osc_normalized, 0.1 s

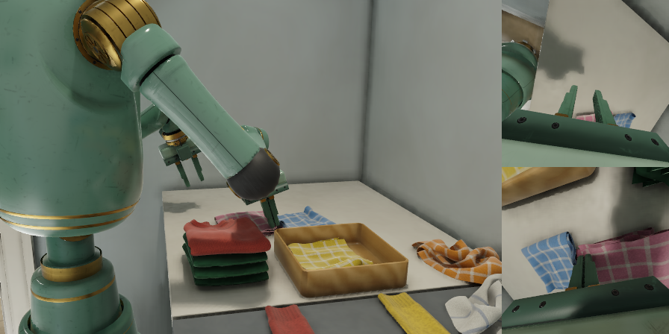R 441 -159 827, 28 -11 -96, -89 34 -30, 2. L 360 92 892, 35 -2 -94, 89 -30 34, 30. Base. Camera -233 -977 1222, 58 78 -24, 81 -59 1

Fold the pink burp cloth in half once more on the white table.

[-0.004, -0.003, 0.000, 0.000, 0.000, 0.000, 0.95, 0.000, 0.000, 0.000, 0.000, 0.000, 0.000, 0.45, 0.000, 0.000, 0.000]
